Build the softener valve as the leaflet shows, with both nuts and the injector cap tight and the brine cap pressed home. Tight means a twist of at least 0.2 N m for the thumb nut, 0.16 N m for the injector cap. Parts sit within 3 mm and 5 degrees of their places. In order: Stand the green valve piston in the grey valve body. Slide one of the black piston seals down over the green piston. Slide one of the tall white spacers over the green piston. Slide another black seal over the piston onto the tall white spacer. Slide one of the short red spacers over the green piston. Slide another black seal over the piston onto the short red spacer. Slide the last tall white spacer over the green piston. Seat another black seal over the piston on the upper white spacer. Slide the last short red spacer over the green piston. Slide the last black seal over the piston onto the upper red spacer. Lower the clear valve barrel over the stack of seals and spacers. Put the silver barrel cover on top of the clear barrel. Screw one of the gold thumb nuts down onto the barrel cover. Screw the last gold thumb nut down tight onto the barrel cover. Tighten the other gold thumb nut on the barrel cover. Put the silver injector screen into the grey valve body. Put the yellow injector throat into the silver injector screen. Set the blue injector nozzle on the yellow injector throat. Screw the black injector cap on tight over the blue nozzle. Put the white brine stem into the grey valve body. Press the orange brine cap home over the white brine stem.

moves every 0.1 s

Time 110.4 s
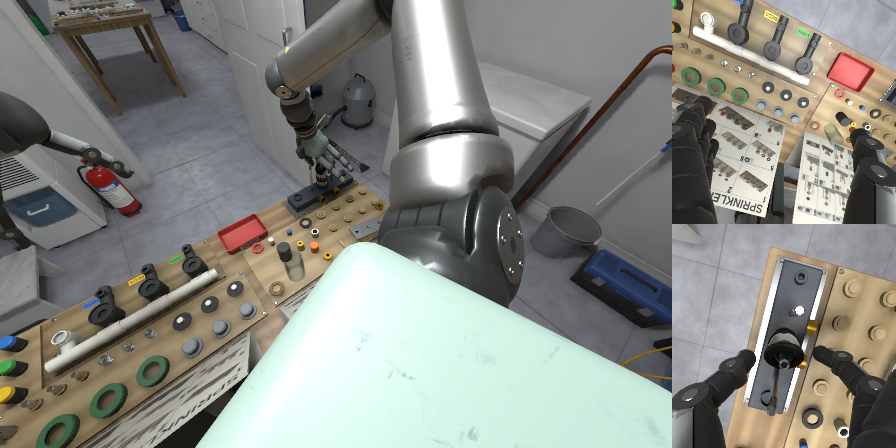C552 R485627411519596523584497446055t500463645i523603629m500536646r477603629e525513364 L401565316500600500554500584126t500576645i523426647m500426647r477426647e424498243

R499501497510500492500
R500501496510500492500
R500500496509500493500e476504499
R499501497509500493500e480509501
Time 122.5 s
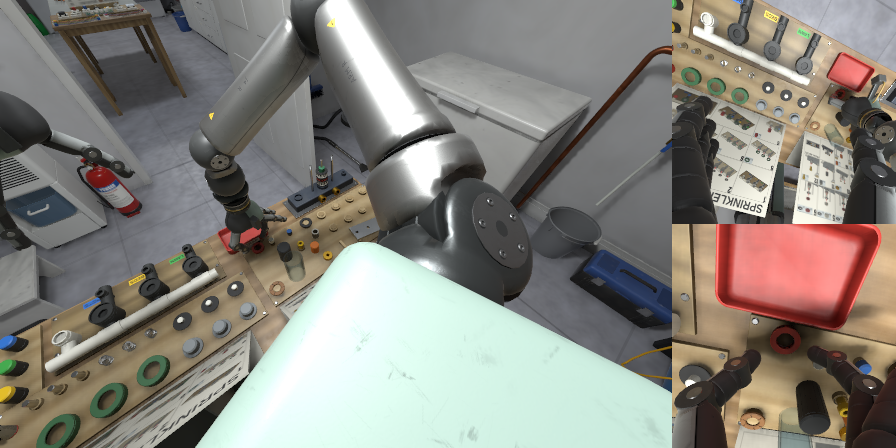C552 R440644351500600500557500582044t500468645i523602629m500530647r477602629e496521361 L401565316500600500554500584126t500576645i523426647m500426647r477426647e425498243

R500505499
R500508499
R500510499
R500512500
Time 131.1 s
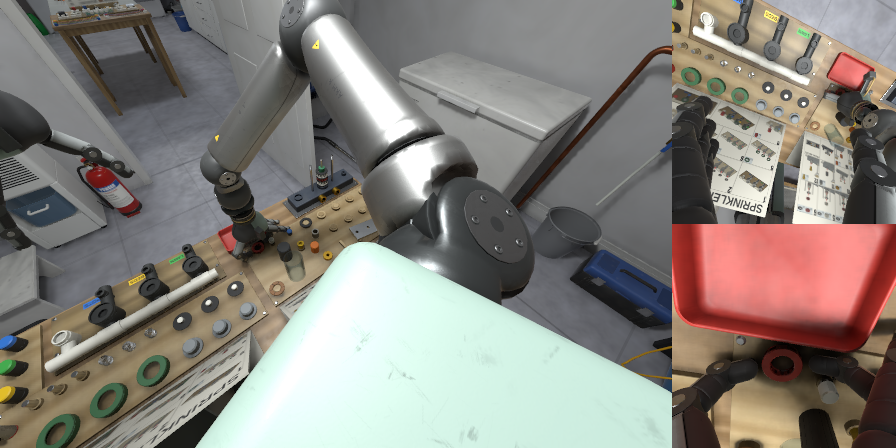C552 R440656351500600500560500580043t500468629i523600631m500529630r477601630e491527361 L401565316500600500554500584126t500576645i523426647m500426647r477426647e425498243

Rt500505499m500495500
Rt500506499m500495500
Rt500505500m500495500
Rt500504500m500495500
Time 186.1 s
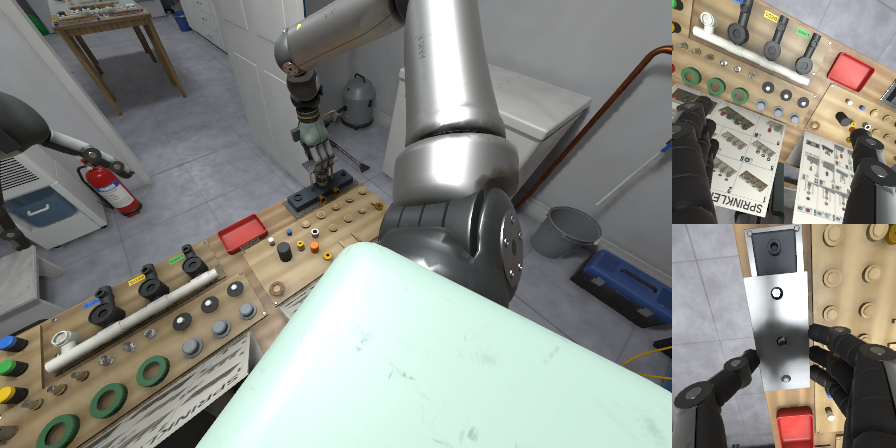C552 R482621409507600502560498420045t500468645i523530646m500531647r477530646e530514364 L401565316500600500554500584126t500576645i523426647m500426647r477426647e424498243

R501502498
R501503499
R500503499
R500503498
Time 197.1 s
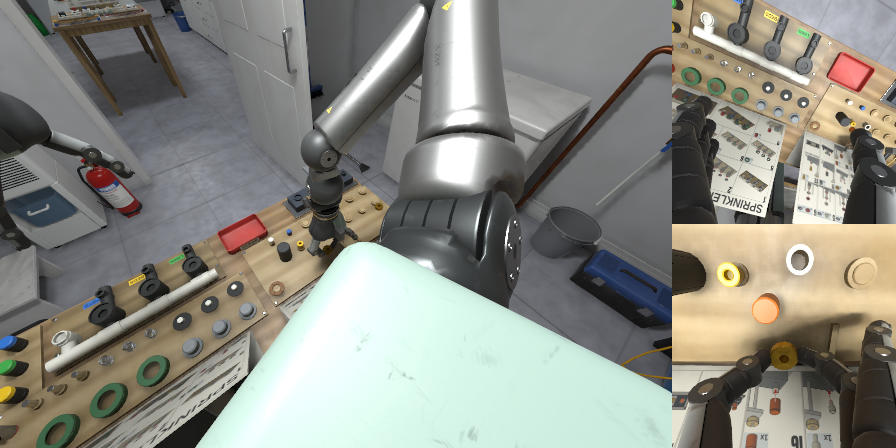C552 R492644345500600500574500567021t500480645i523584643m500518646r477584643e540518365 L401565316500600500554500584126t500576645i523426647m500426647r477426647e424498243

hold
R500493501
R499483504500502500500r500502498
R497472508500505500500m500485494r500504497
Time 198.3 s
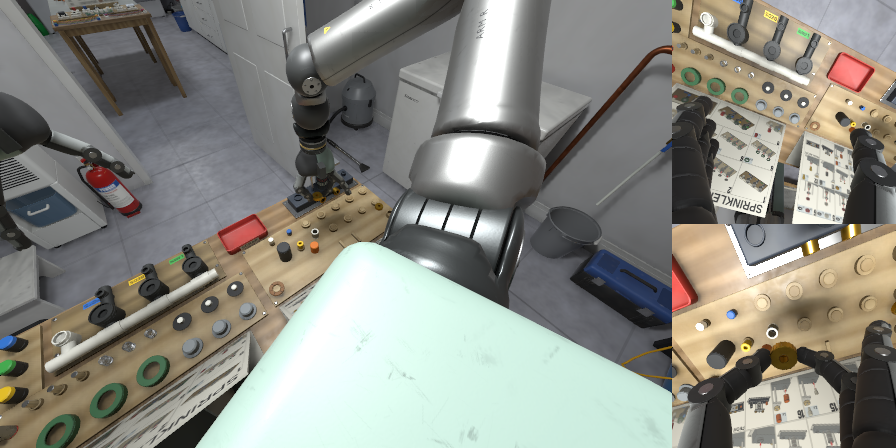C552 R485618371500600499592500539021t500480645i523584643m500518646r477582643e548506356 L401565316500600500554500584126t500576645i523426647m500426647r477426647e424498243

R491485538501514500500
R491488539500512500500
R490492542500510500500
R490495543501508500500
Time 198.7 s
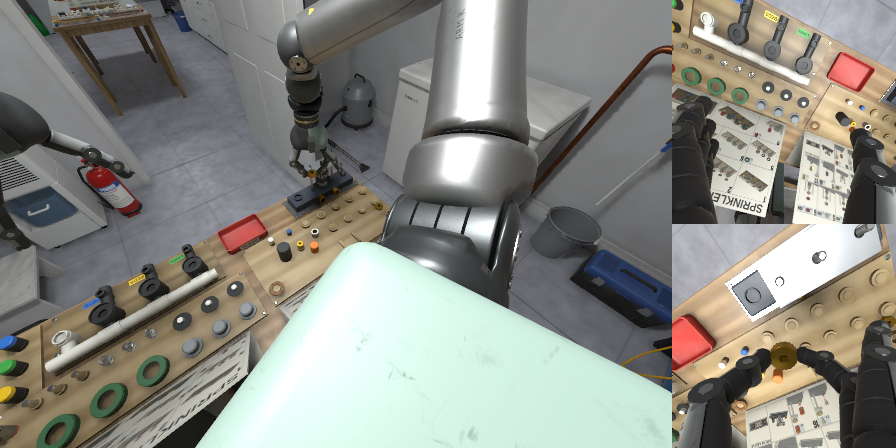C552 R481614389500600499598500521021t500480645i523584643m500518646r477582644e540505358 L401565316500600500554500584126t500576645i523426647m500426647r477426647e424498243

R491498543501507500500
R494502534501506500500
R497506519
R498506507501501501500
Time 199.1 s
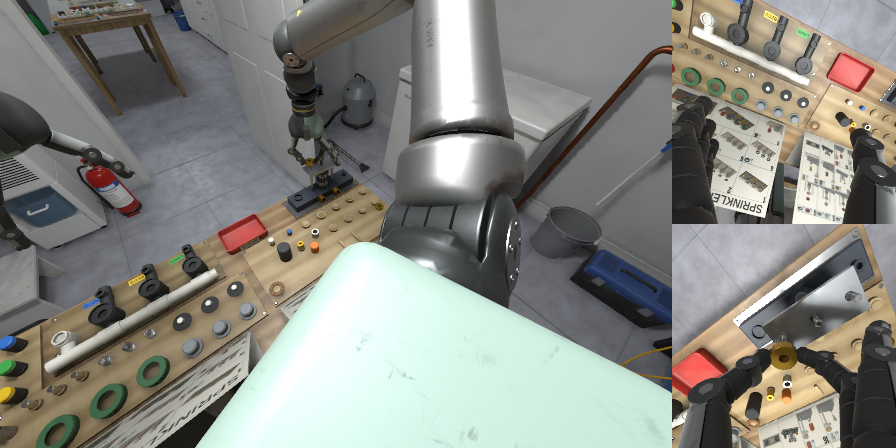C552 R478616405500600499599500513021t500480645i523584643m500518646r477582644e531507360 L401565316500600500554500584126t500576645i523426647m500426647r477426647e425498243

R500502501
hold
hold
hold
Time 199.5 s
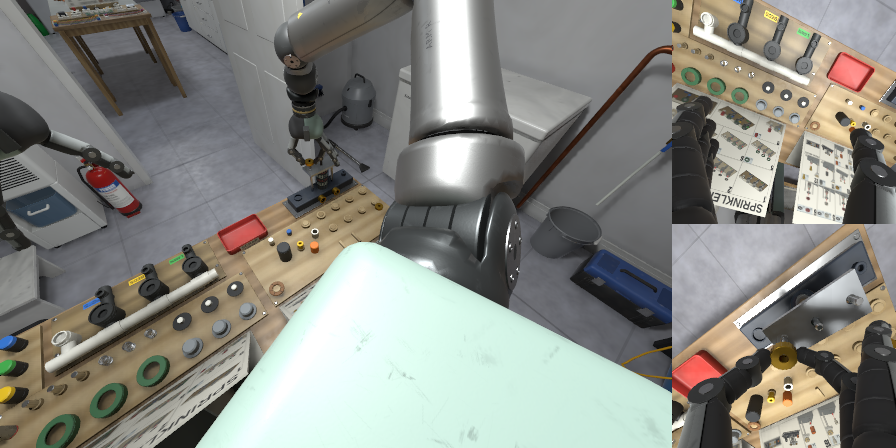C552 R478616405500600500599500513021t500480645i523584643m500518646r477582644e531508361 L401565316500600500554500584126t500576645i523426647m500426647r477426647e424498243

R501500499
R501501499
R501501499
R501500499
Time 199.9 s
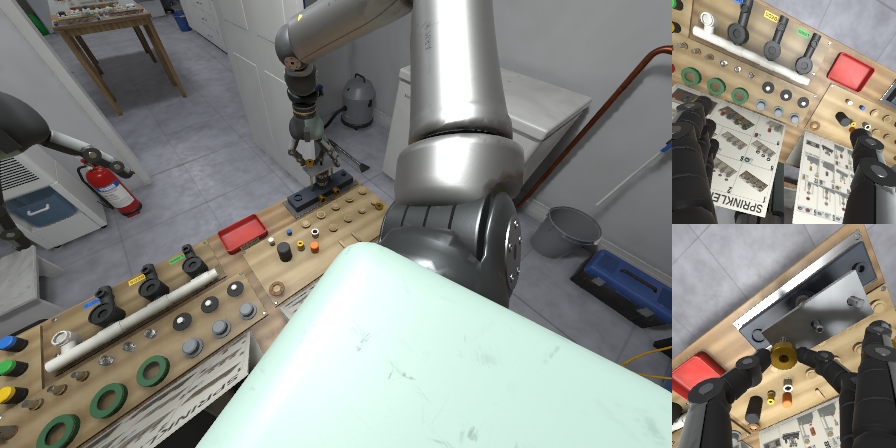C552 R478617405500600500599500513021t500480645i523584643m500518646r477582644e531509361 L401565316500600500554500584126t500576645i523426647m500426647r477426647e424498243

R501500498
R501501498
hold
R500501499
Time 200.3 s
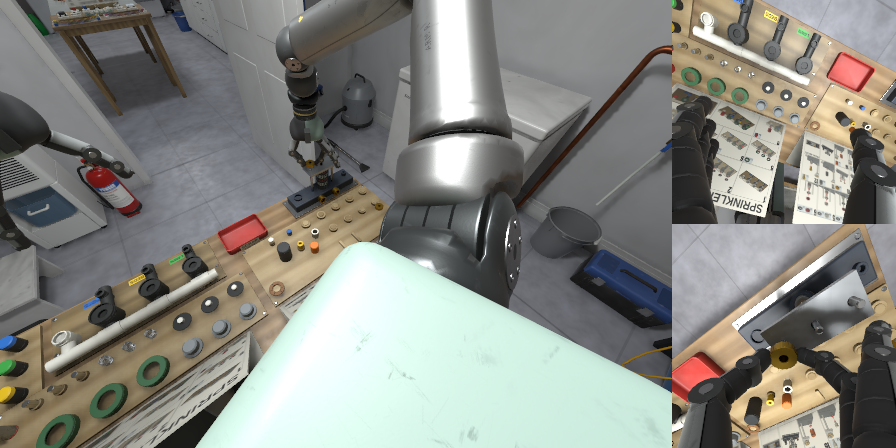C552 R478618405500600500599500513021t500480645i523584643m500518646r477582644e531509361 L401565316500600500554500584126t500576645i523426647m500426647r477426647e424498243

hold
hold
R501498498500500500500
hold
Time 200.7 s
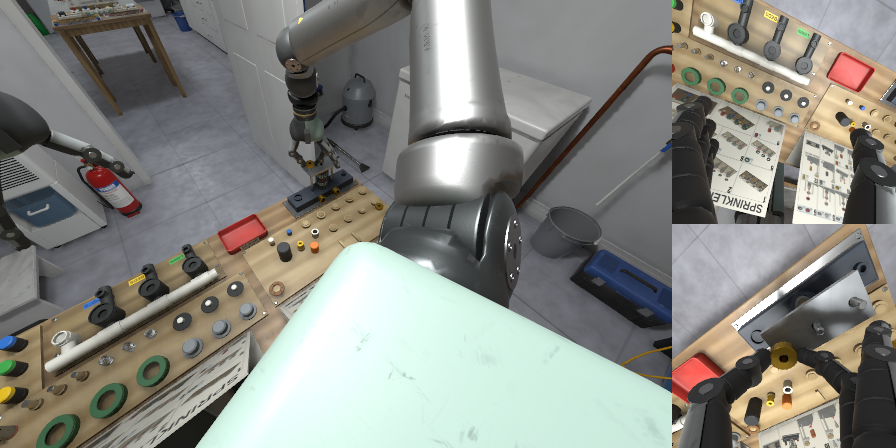C552 R478618405500600500599500513021t500480645i523584643m500518646r477582644e531509361 L401565316500600500554500584126t500576645i523426647m500426647r477426647e424498243

hold
hold
hold
R501498498
hold
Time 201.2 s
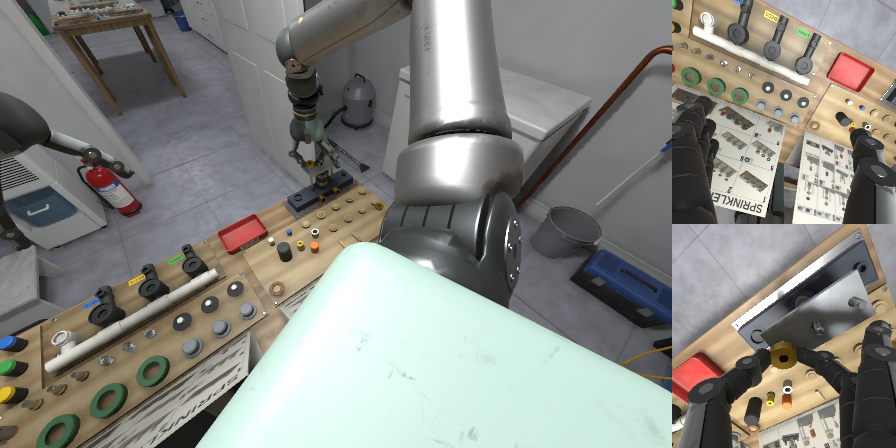C552 R478618405500600500599500513021t500479645i523584643m500518646r477582644e531509361 L401565316500600500554500584126t500576645i523426647m500426647r477426647e424498243

hold
R500498498
R499499499
hold
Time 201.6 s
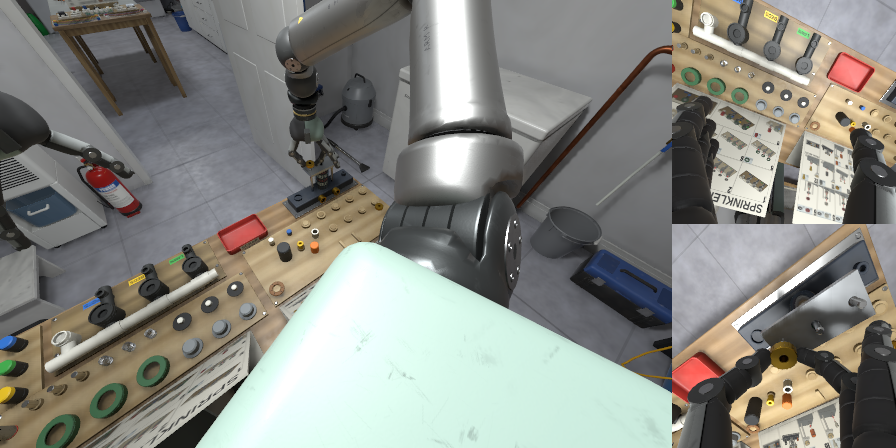C552 R478618405500600500599500513021t500479645i523584643m500518646r477582644e531509361 L401565316500600500554500584126t500576645i523426647m500426647r477426647e424498243

R500500498
hold
hold
hold
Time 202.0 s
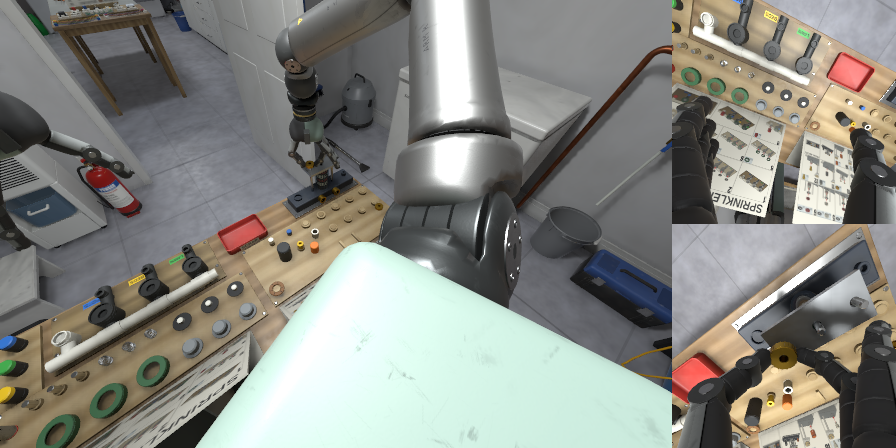C552 R478618405500600500599500513021t500479645i523584643m500518646r477582644e531509362 L401565316500600500554500584126t500576645i523426647m500426647r477426647e424498243

R501500499
hold
R501500499
R501500499
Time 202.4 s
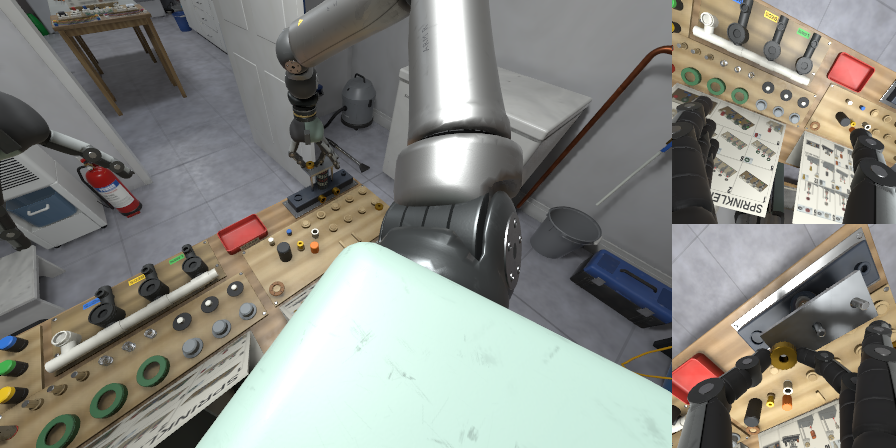C552 R478619405500600500599500513021t500479645i523584643m500518646r477582644e531510362 L401565316500600500554500584126t500576645i523426647m500426647r477426647e424498243

hold
R500500498
R500500498
hold
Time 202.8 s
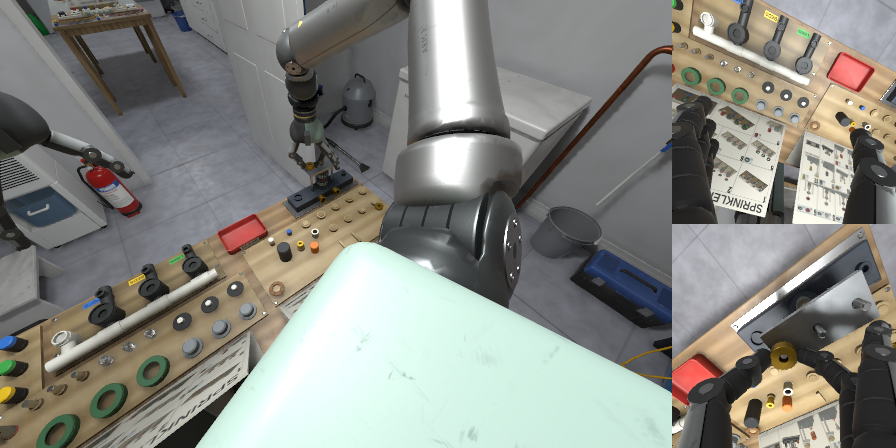C552 R478620405500600500599500513021t500479645i523584643m500518646r477582644e530510362 L401565316500600500554500584126t500576645i523426647m500426647r477426647e424498243

hold
R501499499
R501500499
R500501499
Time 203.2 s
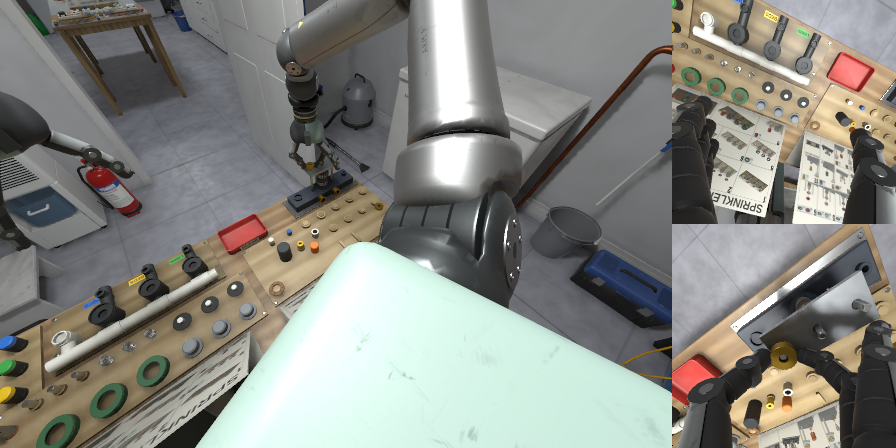C552 R478620405500600500599500513021t500479645i523584643m500518646r477582644e530510362 L401565316500600500554500584126t500576645i523426647m500426647r477426647e424498243

R500501499
hold
R501501498
hold
hold
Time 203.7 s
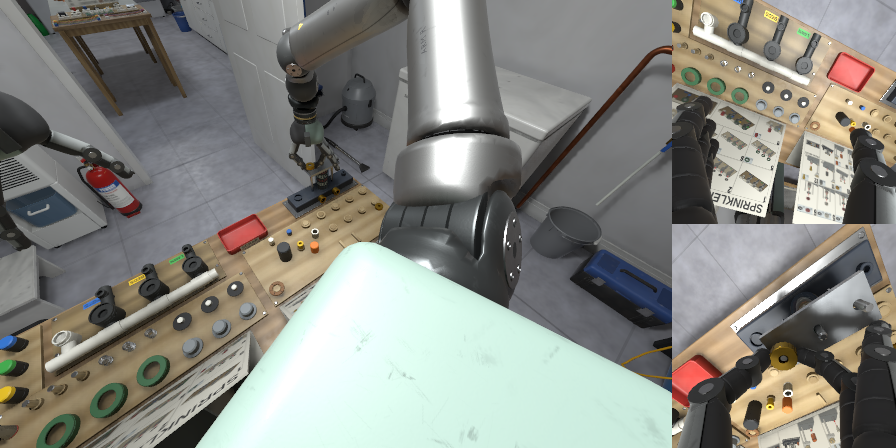C552 R478620406500600500599500513021t500480645i523584643m500518646r477582644e530510362 L401565316500600500554500584126t500576645i523426647m500426647r477426647e424498243

R501501499500508500500
R501501499500516500500
R501500498500518500500
R500500498500518500500
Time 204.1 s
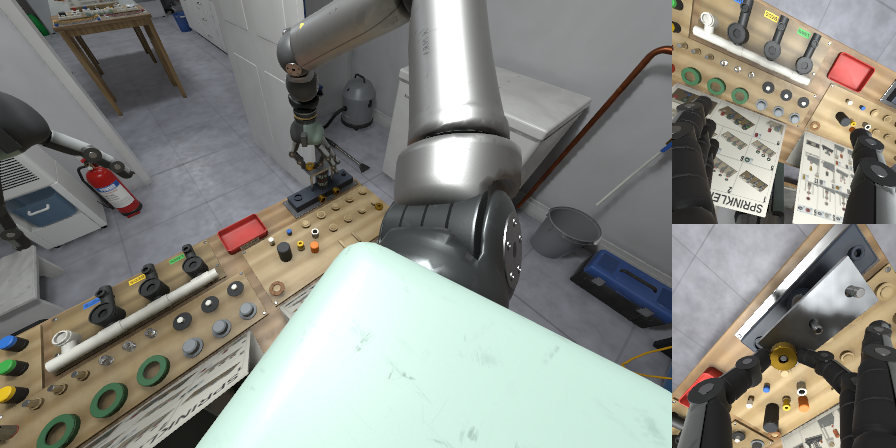C552 R478620406500600500600500491021t500480645i523584643m500518645r477582644e531511363 L401565316500600500554500584126t500576645i523426647m500426647r477426647e424498243

R500500499500519500500
R501500499500519500500
R500500498500519500500
R500500498500519500500
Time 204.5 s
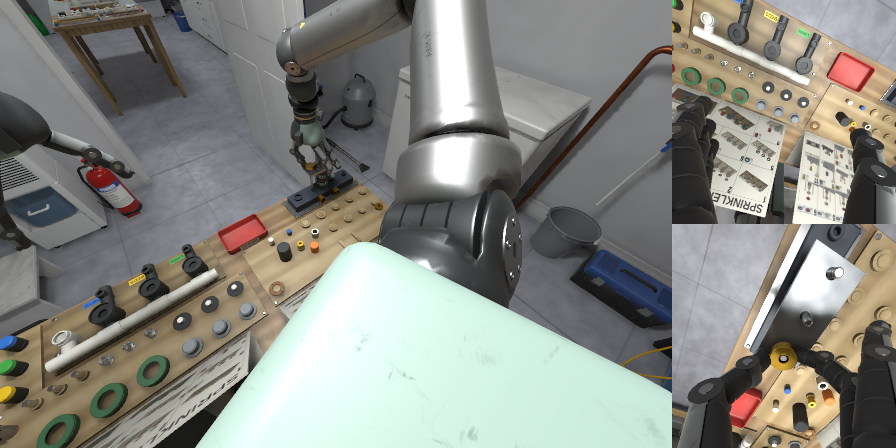C552 R478620406500600500593500464021t500480645i523584643m500518645r477582644e532513364 L401565316500600500554500584126t500576645i523426647m500426647r477426647e424498243

R500500499500518500500
R500500499500518500500
R501500498500519500500
R501500498500519500500
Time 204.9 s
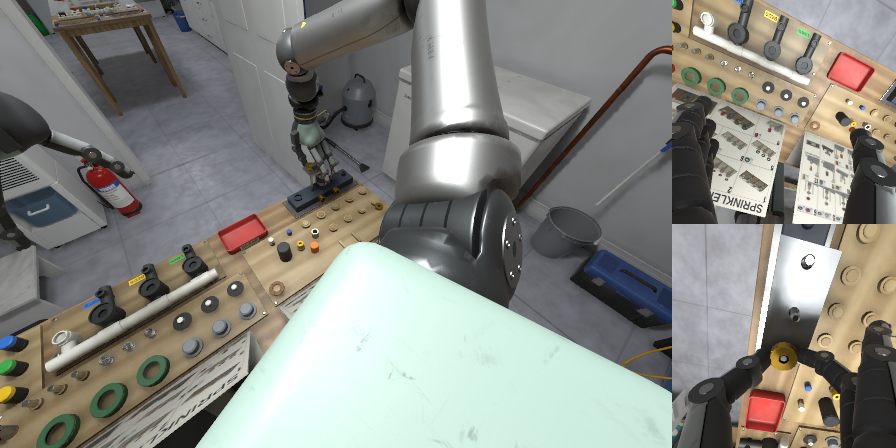C552 R478620406499600500580501440021t500480645i523584643m500518645r477582644e534515364 L401565316500600500554500584126t500576645i523426647m500426647r477426647e424498243

R500500498500519500500
R500500498500519500500
R501500498500519500500
R501500498499519500500
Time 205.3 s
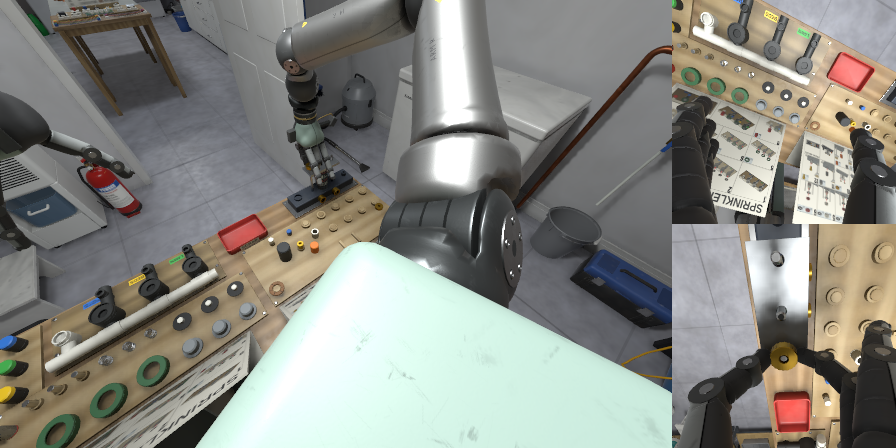C552 R478620406499600500560500420021t500480645i523584643m500518645r477582644e535516365 L401565316500600500554500584126t500576645i523426647m500426647r477426647e424498243

R501500498499518500500
R501500498500518500500
R500500498500519500500
R500500498500519499500
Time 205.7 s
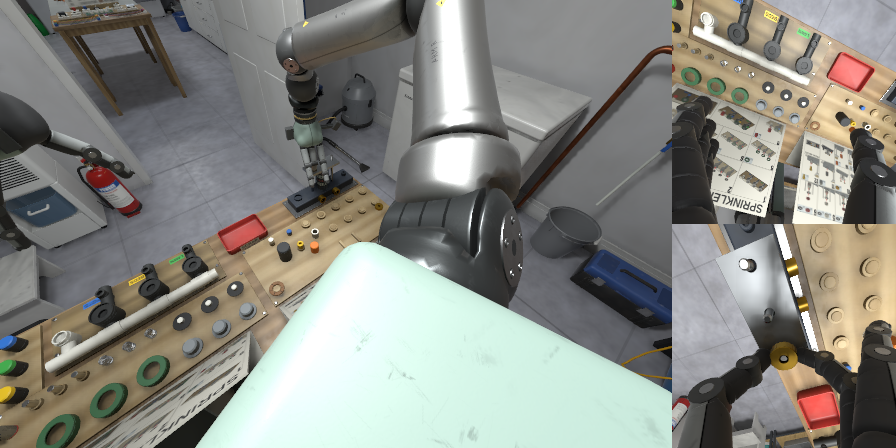C552 R478620405499600500535500407021t500480645i523584643m500518645r477582644e535518366 L401565316500600500554500584126t500576645i523426647m500426647r477426647e424498243

R500500498500519499500
R500500498500519500500e500508503
R500500498500519500500
R500500498500519500500
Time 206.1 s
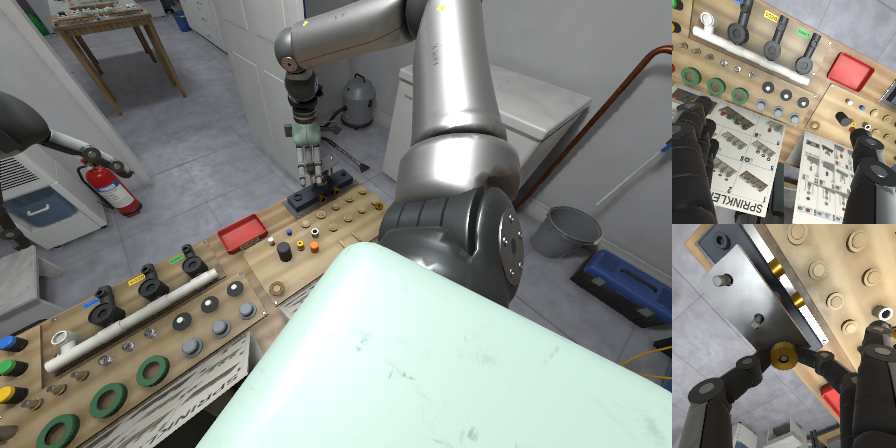C552 R478620405500600500508500400021t500480645i523584643m500518645r477582644e536520366 L401565316500600500554500584126t500576645i523426647m500426647r477426647e424498243

R500500498500518500500
R500500498500518500500
R500500498500519500500
R501500498500519500500
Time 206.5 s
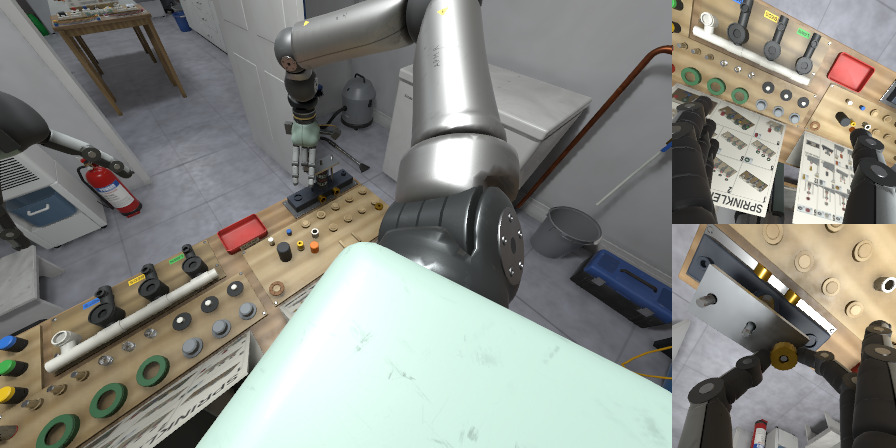C552 R478620405500600500481500402021t500480645i523584643m500518645r477582644e536521367 L401565316500600500554500584126t500576645i523426647m500426647r477426647e424498243

R500499498500519500500
R500499498500517500500
R500500498500511500500
hold
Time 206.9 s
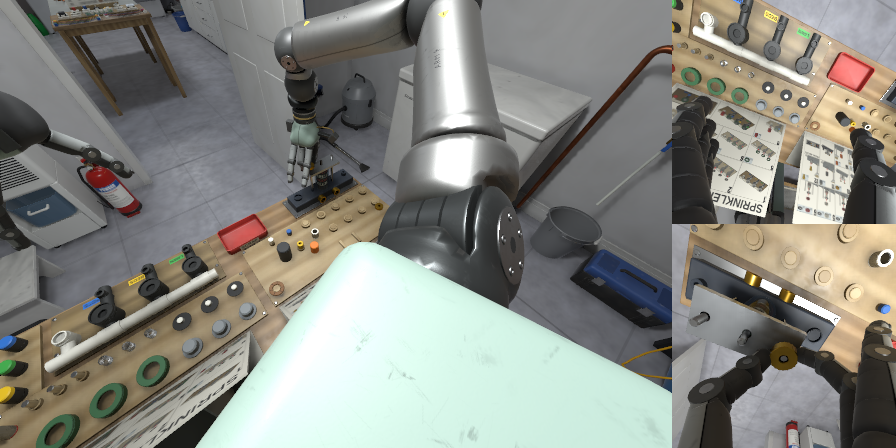C552 R478620405500600500461500408021t500480645i523584643m500518645r477582644e537522367 L401565316500600500554500584126t500576645i523426647m500426647r477426647e424498243

hold
R500499498500506500500
R500499498500514500500
R500500498500522501500
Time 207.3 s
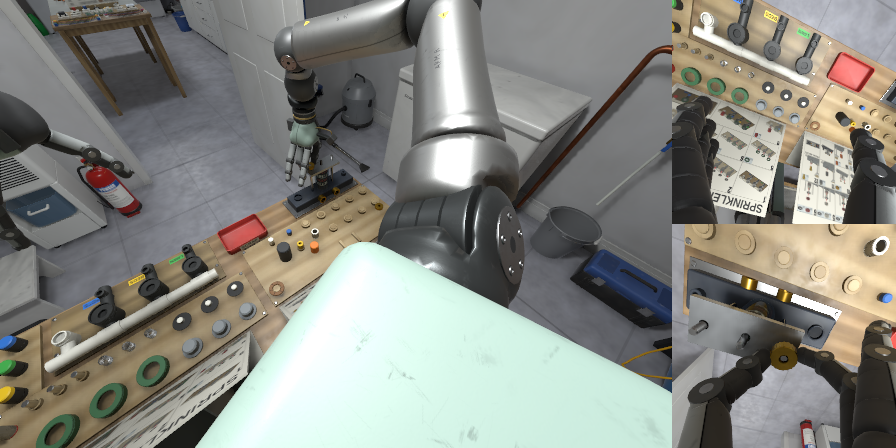C552 R478620405500600500452500412021t500480645i523584643m500518645r477582644e537523367 L401565316500600500554500584126t500576645i523426647m500426647r477426647e424498243

R500500498500528501500
R500500498500531500500
R500500498500531500500e495499501
R500499498500531500500
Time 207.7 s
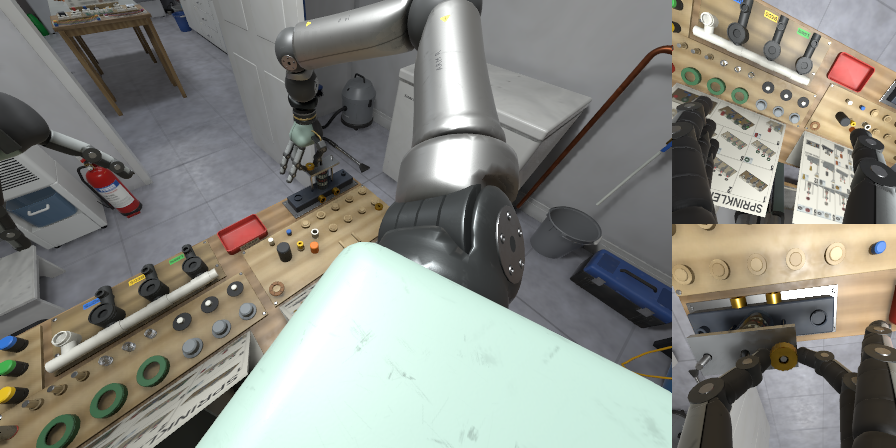C552 R478621405499600500415499447021t500480645i523584643m500518645r477582644e538524367 L401565316500600500554500584126t500576645i523426647m500426647r477426647e424498243

R500499498500531500500
R500500499500532500500
R500500498500531500500e494497500
R500499498500531500500
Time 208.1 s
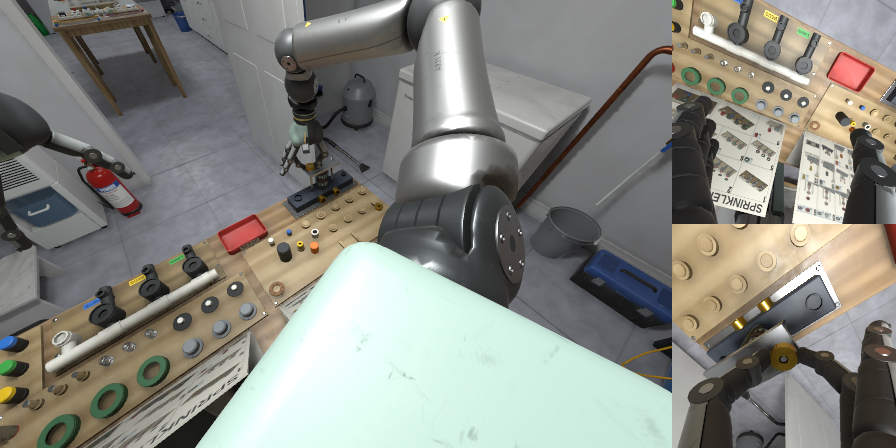C552 R477621405500600500401500485021t500480645i523584643m500518645r477582644e537524367 L401566316500600500554500584126t500576645i523426647m500426647r477426647e424498243

R500499498500531500500
R500500498500532500500
R500499498500532500500e496499500
R500499498500531500500
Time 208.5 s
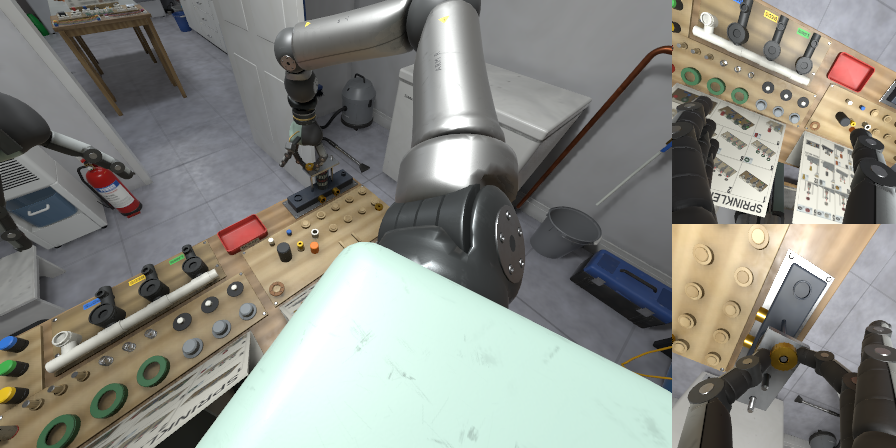C552 R477621405500600500408500538021t500480645i523584643m500518645r477582644e537524367 L401566316500600500554500584126t500576645i523426647m500426647r477426647e424498243

R499500498500531500500
R500500498500531501500
R500499498500531501500e496497499
R500500498500531500500
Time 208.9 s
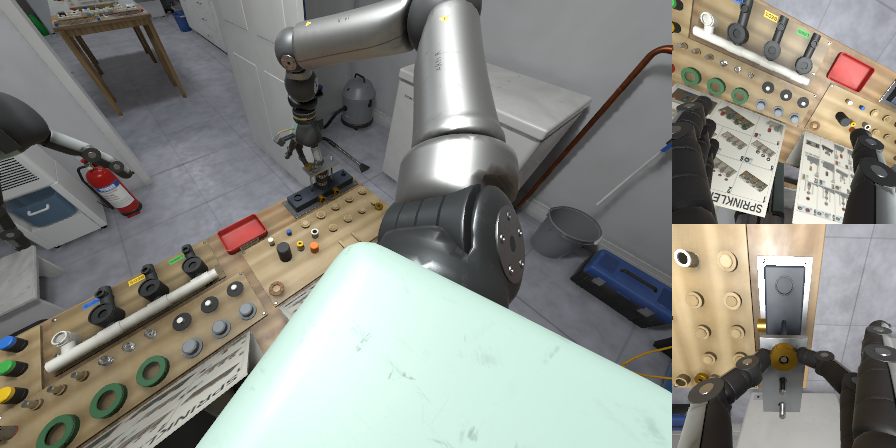C552 R477620405500600500435500576021t500480645i523584643m500518645r477582644e537524367 L401565316500600500554500584126t500576645i523426647m500426647r477426647e424498243

R500500498500531500500
R500500499500531500500m500486495r500498501
R500500499500530500500
R500500498500524500500
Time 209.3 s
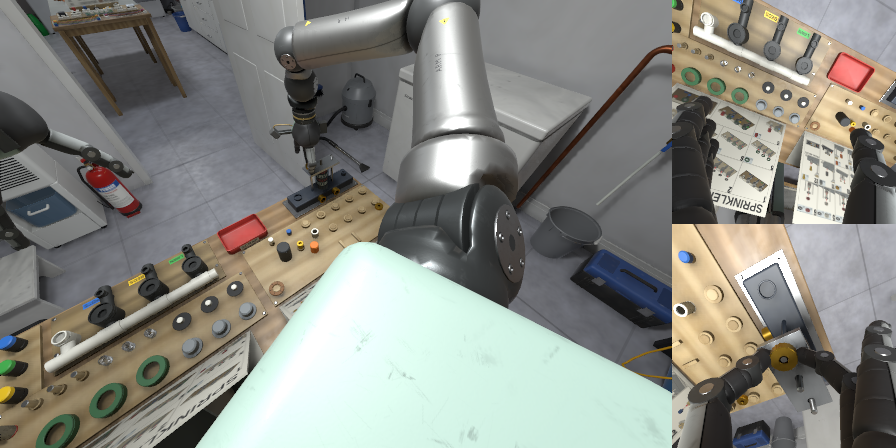C552 R477620405500600500476500597021t500480645i523584643m500518645r477581644e537525368 L401565316500600500554500584126t500576645i523426647m500426647r477426647e424498243

R500500498500517500500
R500500499500510500500
hold
hold
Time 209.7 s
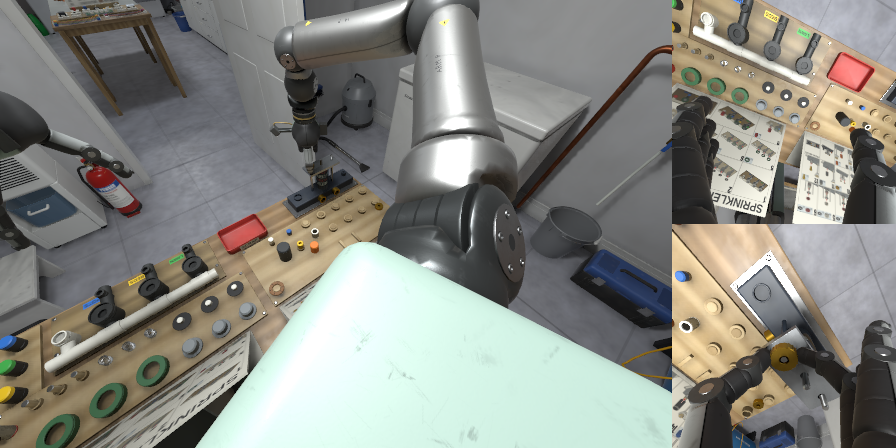C552 R477620406500600500488500599021t500480645i523584643m500518645r477580644e537525368 L401565316500600500554500584126t500576645i523426647m500426647r477426647e424498243

Rt500507498i500504498m500489497
Rt500502499i500501499m500496499
Rt500499500i500500501m500501500
Ri500499501
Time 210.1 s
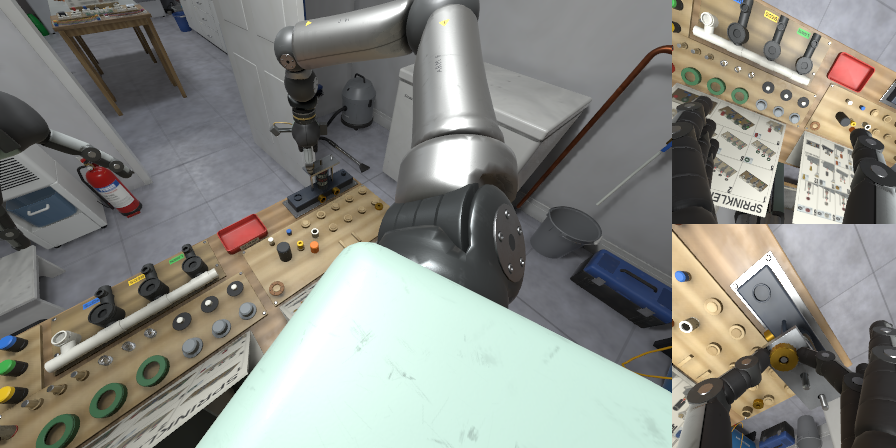C552 R477620406500600500488500599022t500479645i523585643m500519646r477580644e537525368 L401565316500600500554500584126t500576645i523426647m500426647r477426647e424498243

Rt500499500i500498502m500501500
Rt500499500i500499500m500501500
Rt500496500i500503498m500503500r500504498
Rt500495500m500503500
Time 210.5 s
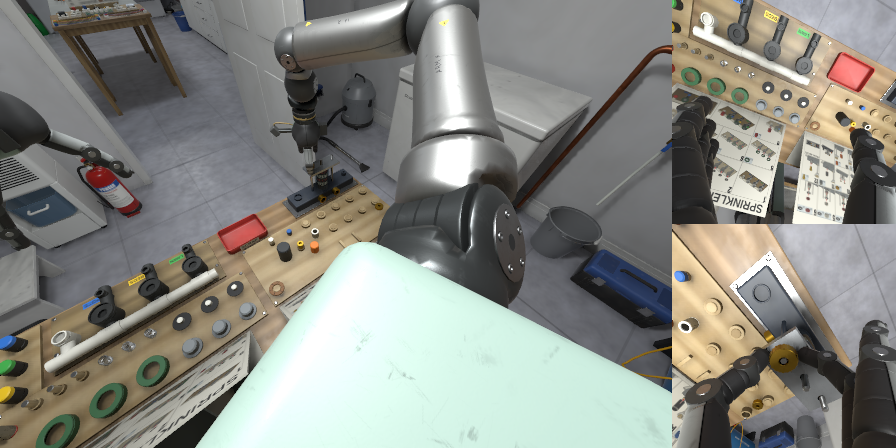C552 R477621405500600500488500599027t500476645i523582644m500522646r477582644e538526368 L401565316500600500554500584126t500576645i523426647m500426647r477426647e425498243

Rt500496500m500502500
Rt500498500i500512492r500511493
R501497498i500510494m500501501r500512492
R501493498i500514490r500512492
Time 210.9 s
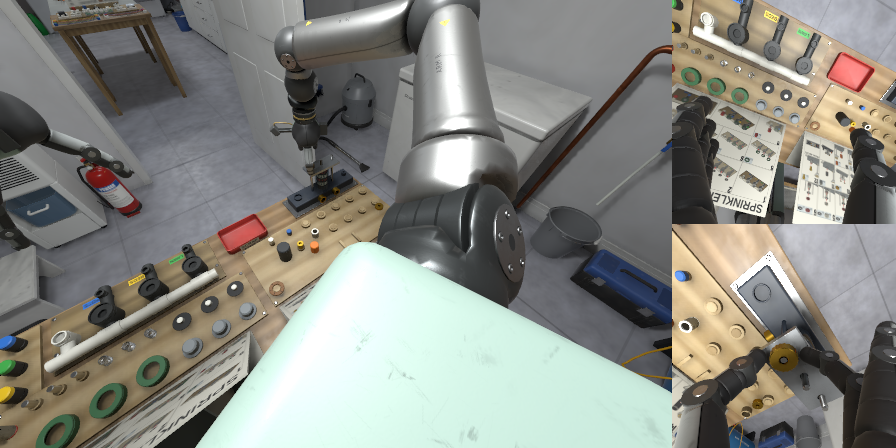C552 R477621405500600500488500599031t500474645i523589640m500523646r477590639e538525368 L401565316500600500554500584126t500576645i523426647m500426647r477426647e425498243

R501490498500498500500i500508494m500501501r500511492
R501492498500489500500i500506495m500501500r500508493
R501496498500478500500i500506495
R500498499500464500500i500506495r500503497
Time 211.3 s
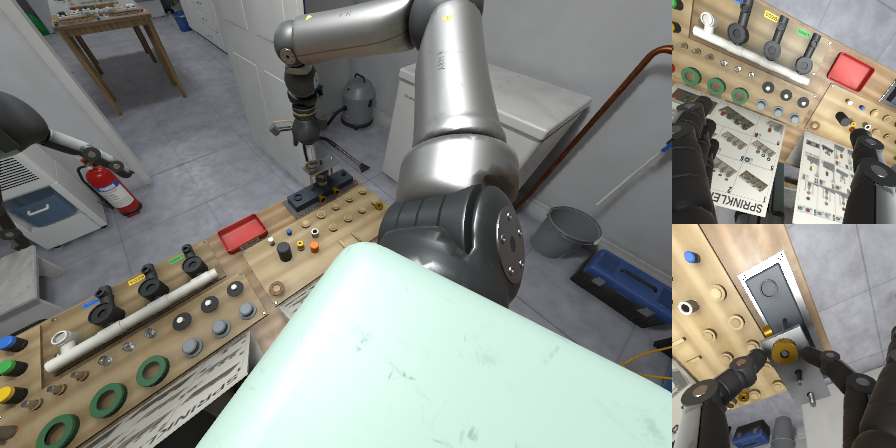C552 R478618405500600500464500593033t500474645i523599632m500524647r477598633e538524367 L401565316500600500554500584126t500576645i523426647m500426647r477426647e424498243

R500499499501453500500
R500499498501449500500
R501498498500448500500i500501499
R501498499500447500500
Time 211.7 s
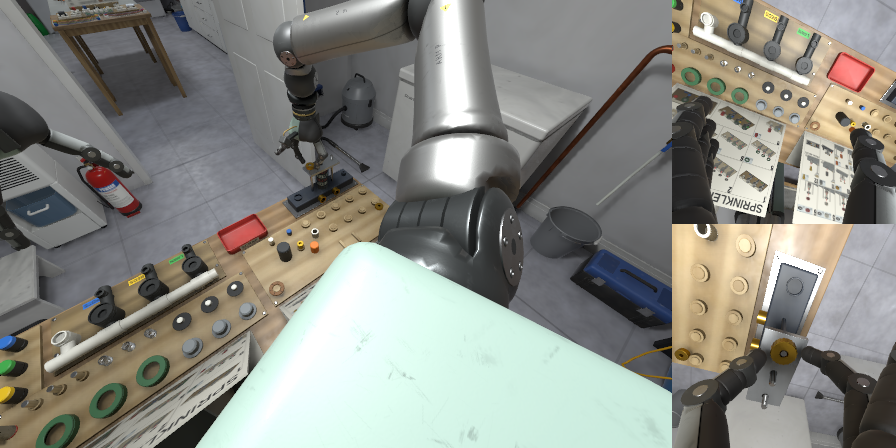C552 R478618405500600500414500550033t500474645i523602630m500525646r477599632e537520366 L401565316500600500554500584126t500576645i523426647m500426647r477426647e425498243

R500498499500448500500r500504496
R500498498500449500500i500501499
R501499498500449500500
R501499498500448500500i500502498
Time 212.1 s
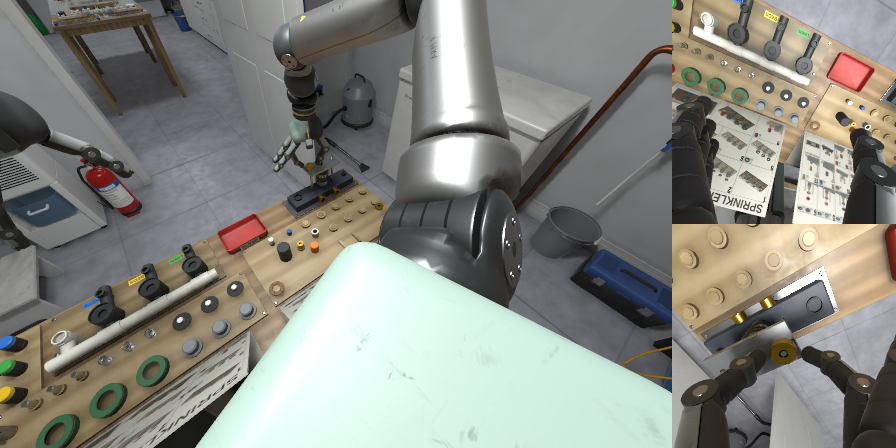C552 R478618405500600500406500465033t500474645i523601631m500525646r477599632e534515364 L401565316500600500554500584126t500576645i523426647m500426647r477426647e425498243

R500499498500447501500e493493498
R500499499501448501500
R501499499501449500500
R501498499500448500500
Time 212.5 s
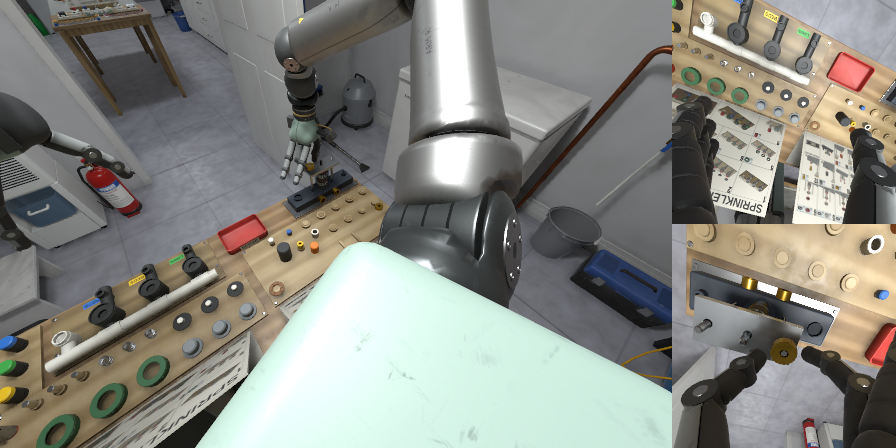C552 R478618405500600500459499409033t500474645i523601631m500525646r477599632e532511363 L401565316500600500554500584126t500576645i523426647m500426647r477426647e424498243

R500498499500447500500
R500499499501448500500
R501499498501449500500
R501499498500448500500
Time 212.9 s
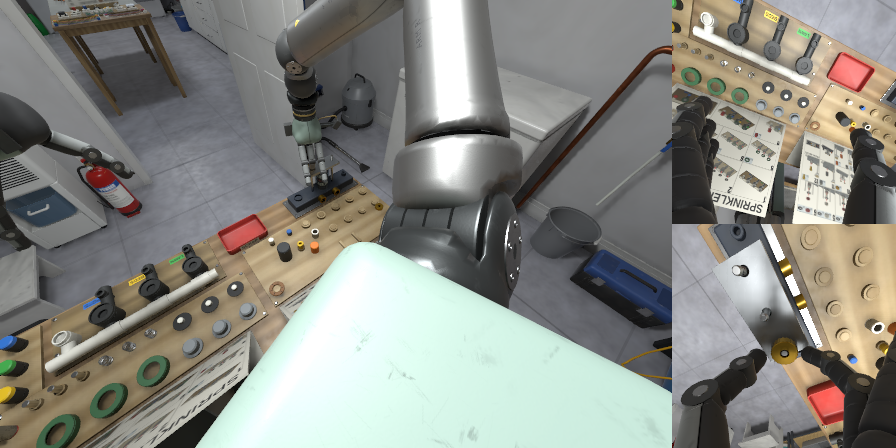C552 R478618405500600500537500407033t500474645i523601631m500525646r477599632e528506360 L401565316500600500554500584126t500576645i523426647m500426647r477426647e424498243

R500498498500448500500e492496498
R500498498500448501500e496500500
R501499498500449501500e498501500
R501499499501448500500e499503501
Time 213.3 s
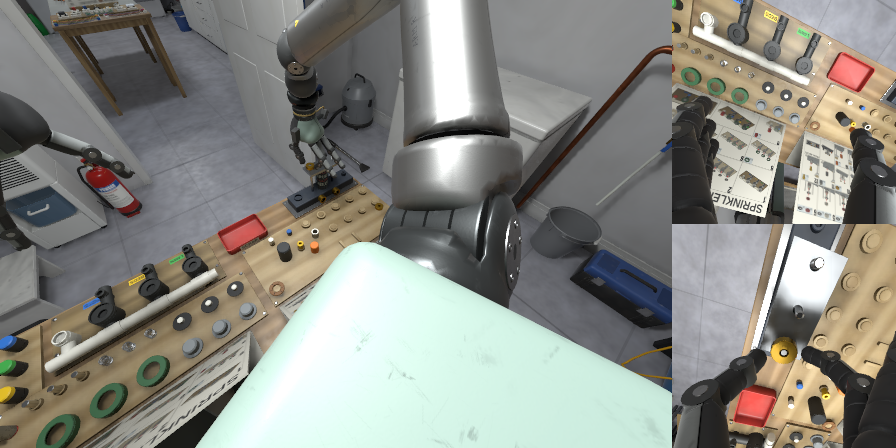C552 R478618405500600499587500451033t500474645i523601631m500525646r477599632e526504359 L401565316500600500554500584126t500576645i523426647m500426647r477426647e424498243

R501498499501449500500
R500499499500460500500e497502502
R500499498500471500500
R501502498500484500500
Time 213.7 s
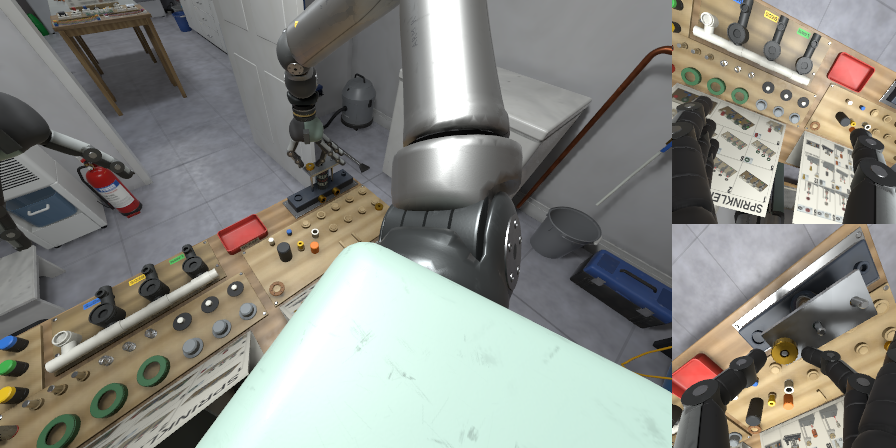C552 R478619405500600500599500515033t500474645i523601631m500525646r477599632e526504359 L401565316500600500554500584126t500576645i523426647m500426647r477426647e424498243

R501504499
R500504499
R500503498
hold
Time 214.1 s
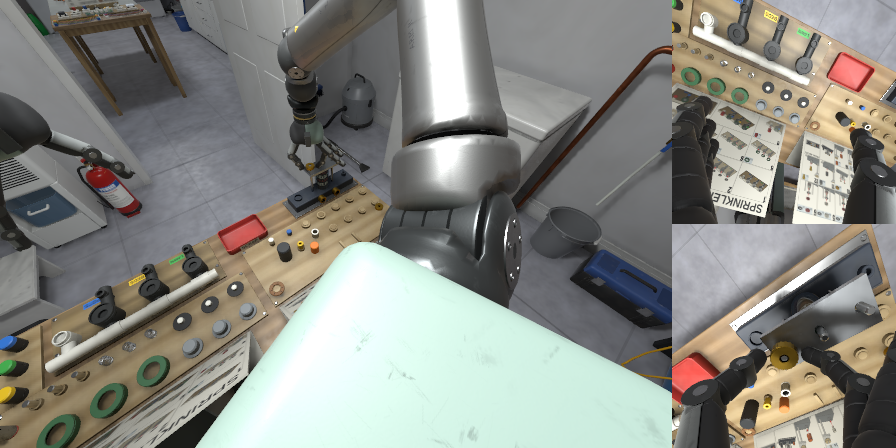C552 R478620405500600500599500516033t500474645i523601631m500525646r477599632e525505359 L401565316500600500554500584126t500576645i523426647m500426647r477426647e424498243

hold
hold
R501500498t500504500i500502498m500497500r500503497
Rt500505500m500495500
Rt500505500
